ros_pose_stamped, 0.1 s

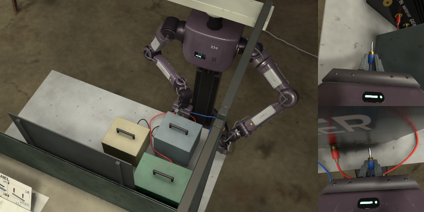R 311 -62 63, 23 -2 -97, -8 -100 0, 17. L 473 151 65, 38 -56 -73, 0 -79 61, 16. Base. Camera 1442 221 2046, -50 -19 -85, -36 93 0
right_pose: {position: {x: 0.3115, y: -0.0624, z: 0.0633}, orientation: {x: 0.993, y: -0.042, z: 0.114, w: 0.005}}
right_gripper: {position: 0.0166}
left_pose: {position: {x: 0.4730, y: 0.1509, z: 0.0653}, orientation: {x: 0.928, y: 0.064, z: 0.184, w: 0.316}}
left_gripper: {position: 0.0165}
base: {forward: 0.0000, left: 0.0000, turn_left: 0.000}

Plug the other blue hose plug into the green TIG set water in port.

right_pose: {position: {x: 0.3126, y: -0.0628, z: 0.0658}, orientation: {x: 0.993, y: -0.042, z: 0.114, w: 0.005}}
right_gripper: {position: 0.0002}
left_pose: {position: {x: 0.4729, y: 0.1511, z: 0.0654}, orientation: {x: 0.928, y: 0.064, z: 0.184, w: 0.316}}
left_gripper: {position: 0.0004}
base: {forward: 0.0002, left: 0.0000, turn_left: 0.000}
